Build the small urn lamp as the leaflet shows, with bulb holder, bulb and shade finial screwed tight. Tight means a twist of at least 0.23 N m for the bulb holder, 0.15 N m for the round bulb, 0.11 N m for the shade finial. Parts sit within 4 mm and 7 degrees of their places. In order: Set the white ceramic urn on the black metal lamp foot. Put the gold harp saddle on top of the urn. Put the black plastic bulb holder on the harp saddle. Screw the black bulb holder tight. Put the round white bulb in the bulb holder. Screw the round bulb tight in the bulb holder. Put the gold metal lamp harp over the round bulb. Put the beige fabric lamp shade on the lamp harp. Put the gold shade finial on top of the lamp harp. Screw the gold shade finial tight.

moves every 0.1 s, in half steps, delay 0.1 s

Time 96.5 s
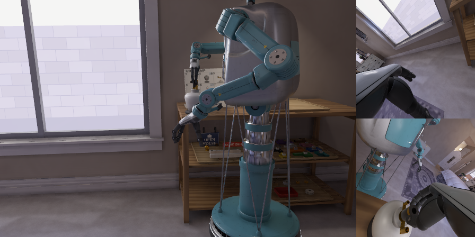C513 R522536683500600500466500406021t515526624i524562625m506563625e598485712 L506586526500600500584500446096t515512623i521394624m504394625e582506482

R500500500500538500500
R500502500500530500500
R500502502500522500500t501513497i498491498m500493497
R500502502500514500500t501515497
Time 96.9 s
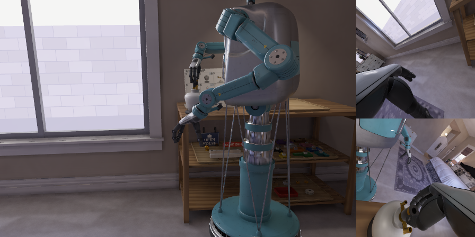C513 R522536683500600500446500416021t515526624i524563626m506563625e603485713 L507586526500600500584500446096t515512623i521394624m504394625e582506482

Rt501516496i498490497m500492497
hold
Rt501511498i499493498m500495498
Rt501513497i499492498m500494498
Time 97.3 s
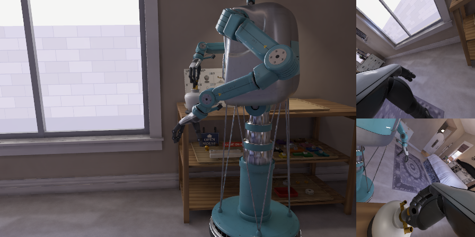C513 R522536683500600500443500418022t515526624i524562626m506563625e604485713 L507586526500600500584500446096t515512623i521394624m504394625e582506482

Rt501515496i499491497m500494497
R500500500502504500500t501513497i499492498m500495498
R498498498502508500500t502514496i498492497m500494497
R496496499500516500500t502516496i498491497m500493497
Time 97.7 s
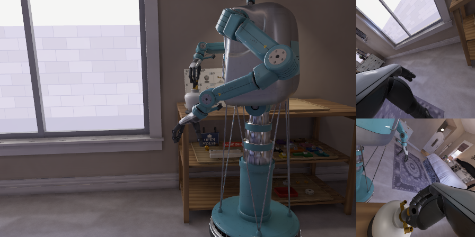C513 R522536682500600500441501419022t514526624i524562626m506564625e604485713 L506586526500600500584500446096t515512623i521394624m504394625e582506482

R496494501500526502500m500492497
R498494502500534502500i498490497
R498496502500540502500
R498496502500542500500
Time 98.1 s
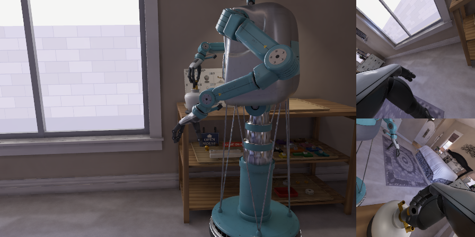C513 R522536683500600500424500435022t515526624i524562626m507563625e608484714 L507586526500600500584500446096t515512623i521394624m504394625e582506482

R500496500500544500500
R500496500500544502500e519488504
R502496500500544502500
R500496500500540500500
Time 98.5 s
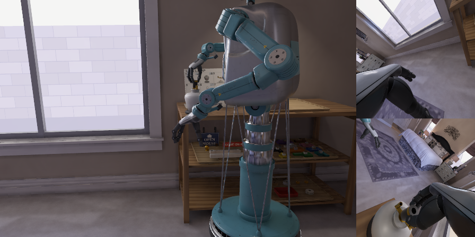C513 R522536683500600501408500462022t515526624i524562626m507563625e612483714 L507586526500600500584500446096t515512623i521394624m504394625e582506482

R498498500500534500500
R498500500500526500500
R498500502500518500500
R498500502500510500500
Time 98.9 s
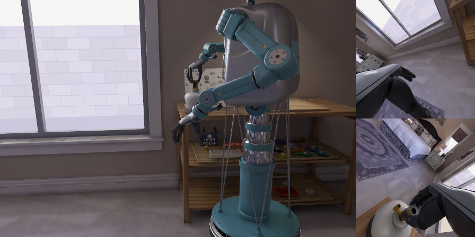C513 R522536683500600500402500481022t515526625i524562626m507563625e613483714 L507586526500600500584500446096t515512623i521394624m504394625e582506482

hold
hold
R500500502500518500500
R500500502500540500500
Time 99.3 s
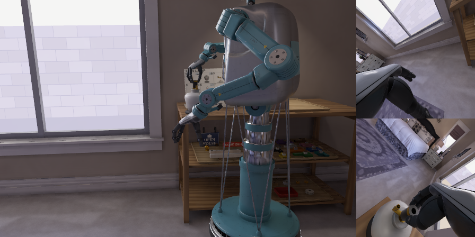C513 R522536683500600500401500487022t515526625i524562626m507563625e613484714 L507586526500600500584500446096t515512623i521394624m504394625e582506482

R500500502500566500500
R501500504500586500500
R501500504500598500500t503517495
R501500504500600500500e431530481
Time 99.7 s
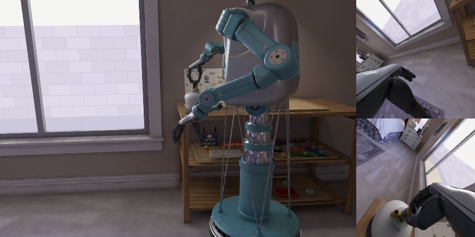C513 R522536683500600500409500542022t515526625i524562626m507563625e606489712 L507586526500600500584500446096t515512623i521394624m504394625e582506482

R502500504502600500500e420530474
R502500504502600500500e413532467
R502500502500600500500e413522465
R502502500500596500500e410470475
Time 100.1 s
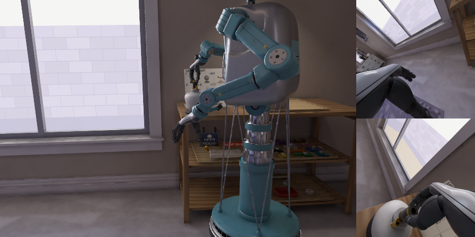C513 R522536683500600500460500592022t516526624i524562626m507562625e589495706 L506586526500600500584500446096t515512623i521394624m504394625e582506482

R502502500502596498500e405414484
R502500502502596498500e411400481
R502500502502582498500e437428480
R502500502500558500500e461460483
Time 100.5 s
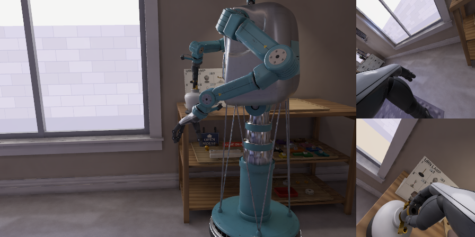C513 R522536683500600501524499597021t515526624i524562626m507562625e572479702 L506586526500600500584500446096t515512623i521394624m504394625e582506482

R502500502498532500500e483480490
hold
Rt502517496m500495498
R502500502500500498500
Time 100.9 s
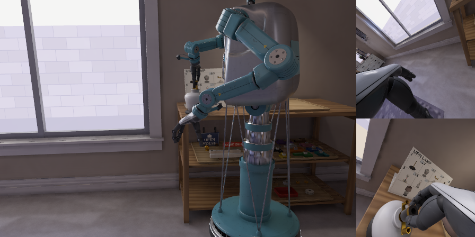C513 R523536683499600501538499593021t515526624i524562626m507562625e570476701 L507586526500600500584500446096t515512623i521394624m504394625e582506482

hold
hold
R502500502498500500500t501510498i499495498m500497499
Rt500501500i500499500m500499500
Rt500499500i500501500m500501500
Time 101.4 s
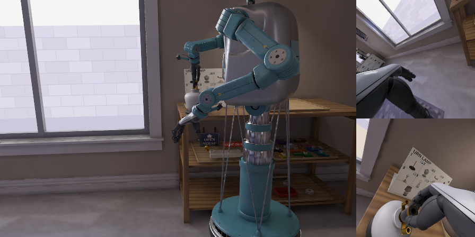C513 R523536684499600501538499593022t515525625i524562626m507562625e570476701 L507586526500600500584500446096t515512623i521394624m504394625e582506482

Rt500499500i500502500m500502500
R500502500t500499500i500503500m500503500
Rt500498500i500503500m500503500
Rt500494499i500510500m500508500
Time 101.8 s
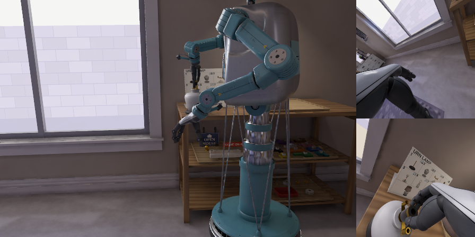C513 R523536684500600501538500593028t515522625i524564626m507565625e570476701 L507586526500600500584500446096t515512623i521394624m504394625e582506482

Rt501493499i500510499m500509500
Rt501497499
Rt500501500
Ri500501500
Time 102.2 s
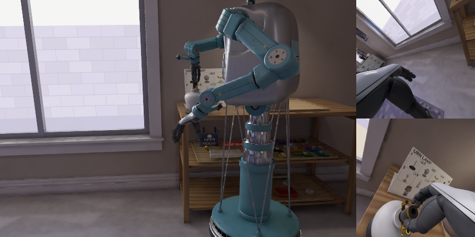C513 R523537684500600501538500593042t515517624i524574625m507574625e570476701 L507586526500600500584500446096t515512623i521394624m504394625e582506482

hold
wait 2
R500500500500492500500e502490504
R500500500498474498500e509480509
R498500500498450498500e522478517
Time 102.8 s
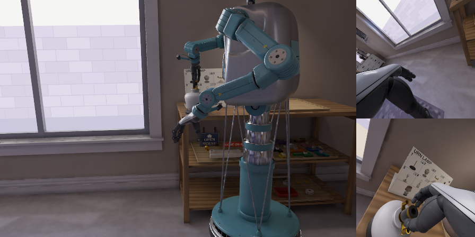C513 R523537684500600500534500594041t515518624i524575625m507574625e571474702 L507586526500600500584500446096t515512623i521394624m504394625e582506482

R498500500498424500500e540476527
R500500498500406502500e555474535
R500500498500400502500e567476538
R500500500498400500500e580480538
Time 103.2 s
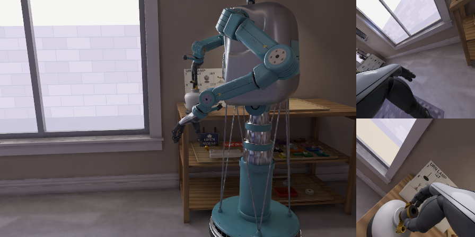C513 R522537683500600500477500597041t515519624i524575625m507574625e581470708 L507586526500600500584500446096t515512623i521394624m504394625e582506482

R500498500498398500500e589482535
R500500500498398500500e592484528
R500500500498398502500e589486521
R500500500498400502500e578486514
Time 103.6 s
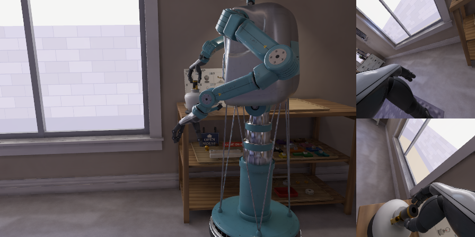C513 R522537683501600499418501557041t515519624i524575625m507574625e599466714 L507586526500600500584500446096t515512623i521394624m504394625e582505482

R502502500498404502500e560484508
R500498500498412502500
R498498500498424500500
R498498502498436500500
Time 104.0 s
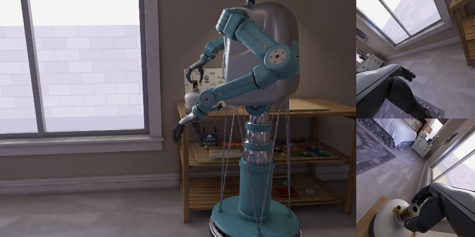C513 R523537683501600500400501493041t515519624i524575625m507574625e607461715 L507586526500600500584500446096t515512623i521394624m504394625e582506482

R498500502498440502500
R498500502500440502500e494522501
R498500500500436500500e496550502
R502500498500434500500e490562501
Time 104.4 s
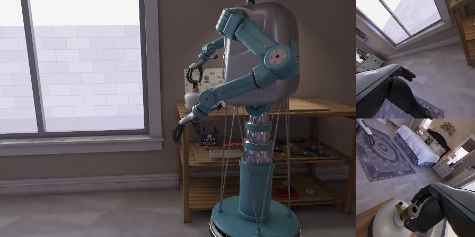C513 R522537683500600500413500451041t515519624i524575625m507574625e606465715 L507586526500600500584500446096t515512623i521394624m504394625e582505482

R502500500500422500500e471552496
R500502500500408500500e446538491
R498500498498400502500e425522483
R500500498498398502500t500501500m500499500e416516477
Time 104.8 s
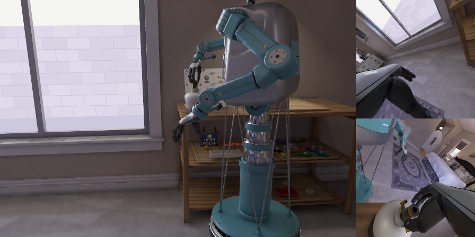C513 R523537683501600499456500410041t515519624i524575625m507574625e596473714 L507586526500600500584500446096t515512623i521394624m504394625e582506482

R500498498500414500500t500505500i500496500m500496500e424508475
R500500500502436500500e443504479
R500500500502464500500t500504500i500496500m500496500e466500486
R500500500502486500500t500504500i500496500m500496500
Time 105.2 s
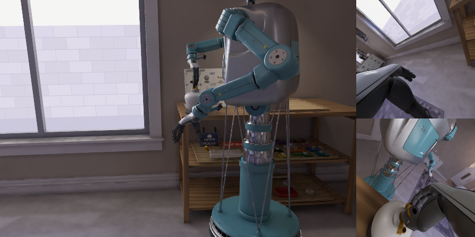C513 R522537683500600499510499400033t515523624i524571625m507571625e585475709 L506586526500600500584500446096t515512623i521394624m504394625e582506482

Rt500504500i500496500m500496500
Rt500504500i500496500m500496500
R500500500500500500500t500499500i500496500m500496500
Ri500496500m500495500
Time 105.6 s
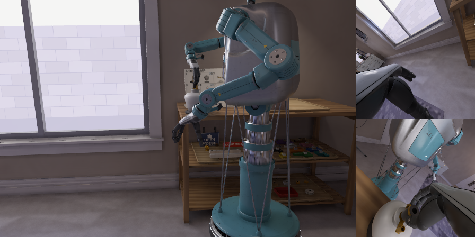C513 R523537683500600499513499401026t515525624i524566625m507566625e584475709 L507586526500600500584500446096t515512623i521394624m504394625e582505482

R500500500i500496500m499500500
R500500502500506500500i500496500
R498502502500522500500t500501500i499500500m500499500
R498502500500544500500t501507499i499498499m500496499
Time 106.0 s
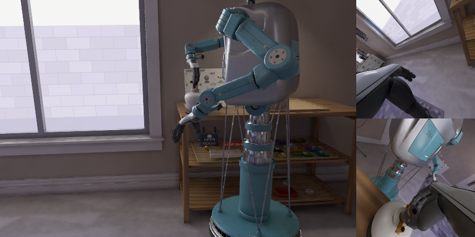C513 R523537682500600499509499400026t515523624i524563626m506566625e586475710 L507586526500600500584500446096t515512623i521394624m504394625e582505482

R498502502500572500500t501510498i499496499m500494498
R500502502500592500500t501511498m500494498e578486524
R500500502500600500500t501512497i499494498m500494498e579476522
R498500502500598500500t502513497i499493498m500493498e569474515
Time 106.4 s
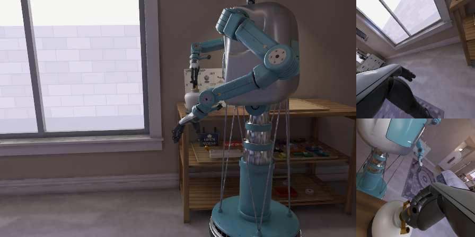C513 R522537683500600500457500410023t515526624i524564625m507564625e600472714 L507586526500600500584500446096t515512623i521394624m504394625e582506482

R498500502500588500500t502514497i499492498m499492497e549468508
R500500502500578500500e533464504
R500500502500570500500t501514496
R500502502500566500500
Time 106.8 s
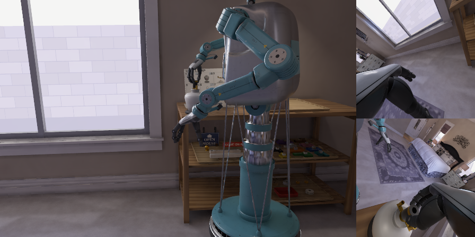C513 R522537683500600500413500451022t515527624i524564625m506564625e608466715 L507586526500600500584500446096t515512623i521394624m504394625e582506482

R500502500500564500500e504492499
R500500500500566500500e498504500
R500500502500578500500e488516500
R498500502500588500500e471522498
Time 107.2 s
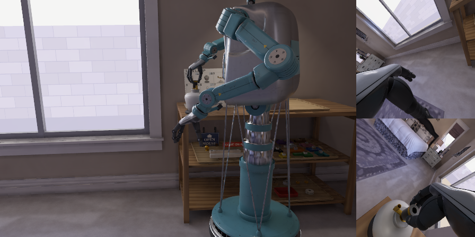C513 R522537683500600500400500497022t514527624i524563625m506564625e607466715 L507586526500600500584500446096t515512623i521394624m504394625e582506482

R498502502500596500500e449522493
R500502502500602500500e428520487
R500502502502604500500e413518479
R500502502502602500500e408518472
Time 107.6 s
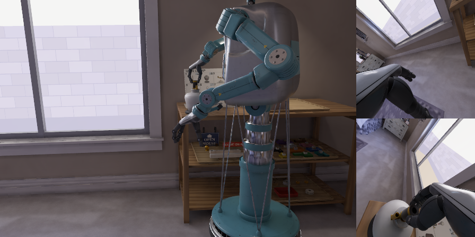C513 R522537683500600499422500562022t514526624i524563625m506564625e594471713 L507586526500600500584500446096t515512623i521394624m504394625e582506482

R500500502502602500500e411520465
R502500502500602498500e417520462
R502502500500602498500e418496458
R502502500500600498500t502512497i499495498m500495498e422466458
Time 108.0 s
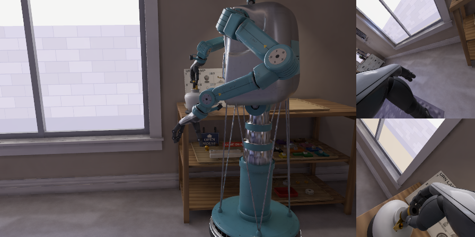C513 R522537683500600499484501599022t514526624i524563625m506563625e576473706 L507586526500600500584500446096t515512623i521394624m504394625e582506482

R502500502502582498500t501504499i499498499m500498499e441460463
R500500502502558500500t500499500i500501500m500501500e464482474
R500500502500532500500t500499500i500501500m500501500
Rt500499500i500502500m500502500
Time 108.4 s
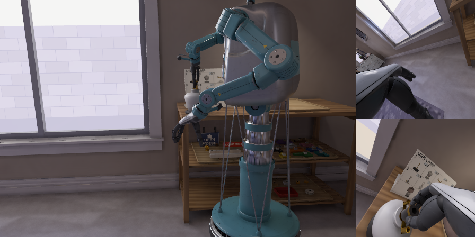C513 R522537683500600500536500593025t514524624i524564625m506564625e568468700 L507586526500600500584500446096t515512623i521394624m504394625e582505482

Rt500498500i500503500m500502500
R500500500500498500500t501496500i500506500m500506500
R500500500500482500500t501492500i500510500m500509500
R500500498500462500500t501495500
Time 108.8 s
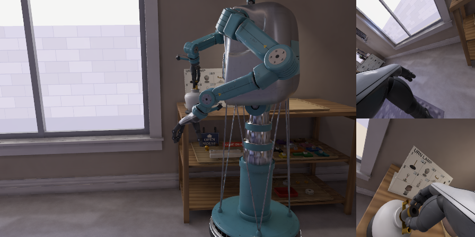C513 R522537683500600500537500593033t514521624i524568625m506569625e568468700 L507586526500600500584500446096t515512623i521394624m504394625e582505482

R500500498500436500500t500499500
R500500500500414500500t500502500e544474529
R500498500500402500500e559470535
R502498500500398500500e572474539
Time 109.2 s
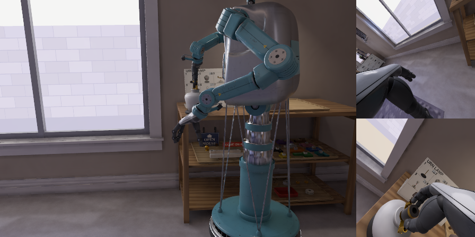C513 R522537683501600500487500599042t515518624i524575625m506575625e577464706 L507586526500600500584500446096t515512623i521394624m504394625e582505482

R502500500498398500500e583482538
R500500500498400500500e589486535
R500496500498400502500e592486528
R502500500498398500500e585488521
